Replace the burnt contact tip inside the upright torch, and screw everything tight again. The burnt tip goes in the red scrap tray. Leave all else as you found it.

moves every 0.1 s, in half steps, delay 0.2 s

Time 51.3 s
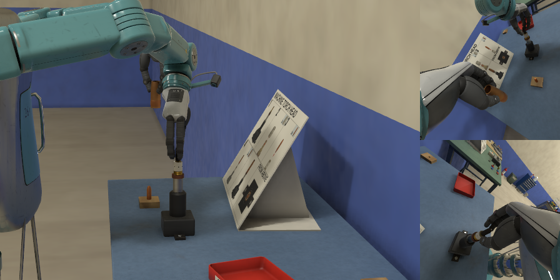C512 R486587625500600500488500401025t515527624i524567625m506567626e463518588 L467564707500600501412500548018t515470624i524437625m507437624e380527745

Rt500504500i500495500m500494500
hold
Rt500504500i500495500m500494499
Rt500504500i500495500m500494499
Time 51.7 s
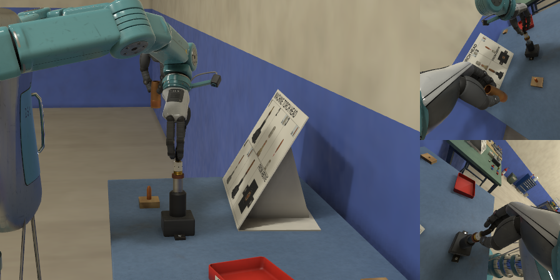C512 R486587625500600500488500401019t515529624i524564625m506563626e463518588 L467564707500600501412500548018t515470624i524437625m507437624e380527745

Ri500495500m500494500
Rt500503500i500495500
Rt500504500i500496500
hold
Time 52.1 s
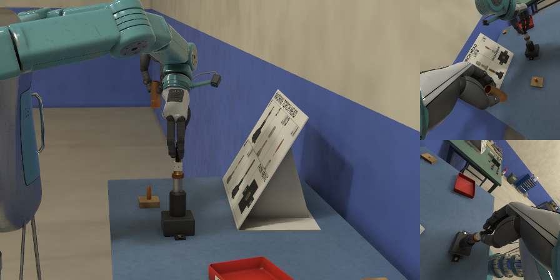C512 R486587625500600500488500401009t515533624i524558626m506557626e463518588 L467564707500600501412500548018t515470624i524437625m507437624e380527745

Rt500504500
Rt500503499i499497499m500497499
Rt500508497i499495498m500494497
Rt501512495i498492497m500492496
R500500500500488500500m499494497
R500500500500464500500t501513496m499493497e509500485
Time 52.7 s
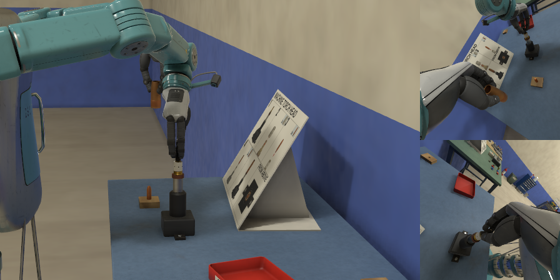C512 R486587625500600500488500401004t515536624i524556625m506555625e463518588 L467564707500600501412500548018t515470624i524437625m507437624e380527745

R500498500500436500500e519506464
R499498498500414500500t501512496i499493497e529520446
R499498498500400500500t500512496e534534436
R500498500500394500500e531538430
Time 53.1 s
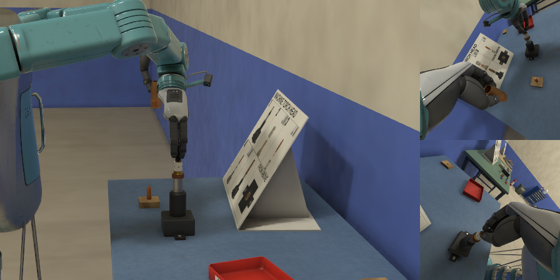C512 R486587625500600500522500402002t516537624i523555625m506554625e467520581 L467564707500600500412500548018t515470624i524437625m507437624e380527745

R502498499500394500500
R502498499500396500500
R502498499500396500500
R502496499500394500500
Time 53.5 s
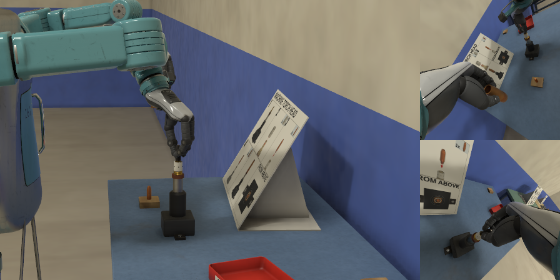C512 R486587624500600500584500445002t516537624i524554625m506553625e472523566 L467564706501600500412500548018t515470624i524437625m507437624e380527745

R502496499501394502500e503482405
R502498499501394502500
R500498500501394502500e493496407
R500498500501394502500
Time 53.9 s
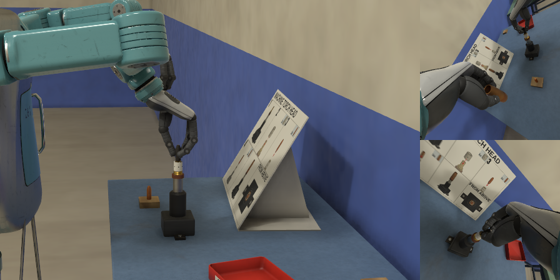C512 R486587624500600499598500520002t516537624i524554625m506553625e473520546 L467564706500600500412500548018t515470624i524437625m507437624e380527745

R500498500501400502500e488494436
R500498500503412501500
R499498503502422499500
R499498503500428500500
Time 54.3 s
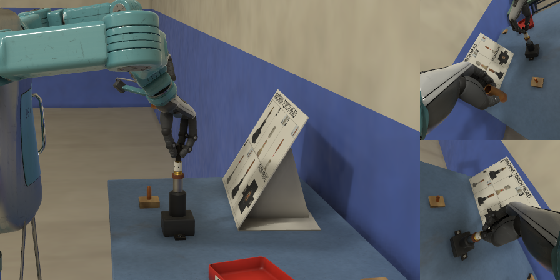C512 R486587624500600499558501582001t516537624i524555625m506553625e471520533 L467564706500600500412500548018t515470624i524437625m507437624e380527745

R499498503500430500500t499512496i498494498m500496498
R499498503502428499500
R499498503500422500500
R501500502500412500500
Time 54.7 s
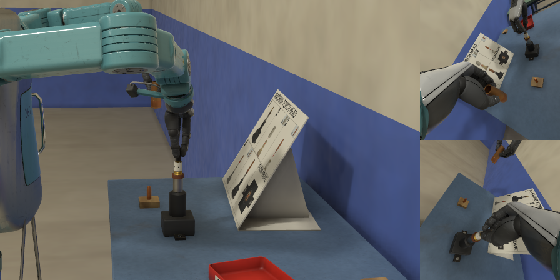C512 R486586624500600499508501600002t516537624i524554625m506553625e472525532 L467564706500600501412500548018t515470624i524437625m507437624e380527745

R501500502500404500500t499511496
R499498503500396500500t498511496i499495498
R499498503498392501500t498510496m500497498
R499498503498392501500e500502617
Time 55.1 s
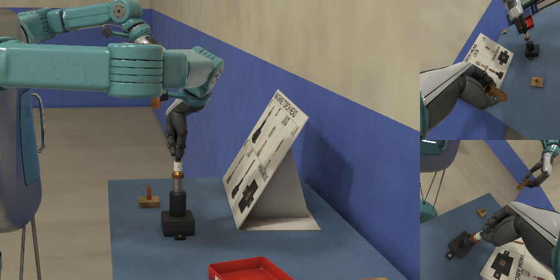C512 R486586624500600500446500584002t516537624i524555625m506553625e474535544 L467564706500600501412500548018t515470624i524437625m507437624e380527745

R499498503499392498500
R498498501499392498500t499512496i498494498m500496499
R498498501497398499500 Lt504475491m499513494
R498498501496414500500e469486591
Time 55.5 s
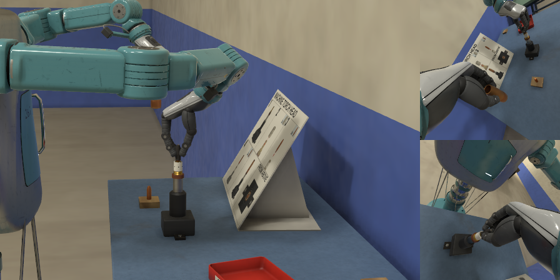C512 R487586624500600502401500512002t516537624i524555625m506553625e472536567 L467564706500600501412500548018t515470624i524437625m507437624e380527745

R498498501497438499500m500496498
R497498499497468497500
hold
Rt498511496i499494498m500497498
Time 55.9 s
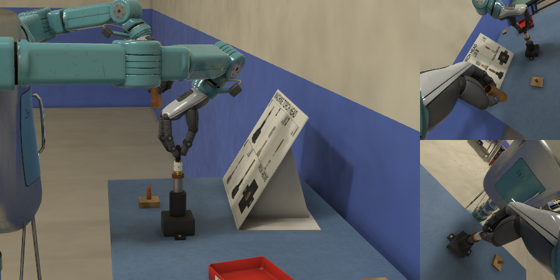C512 R486586625499600502405500468002t516537624i524555625m506553625e468534580 L467564707500600501412500548018t516470624i524437625m506438624e380527745

hold
Rt499506498i499497499m500498499
Rt500501500i499500500m500499500
R497500499498504501500t500499500i500501500m500501500
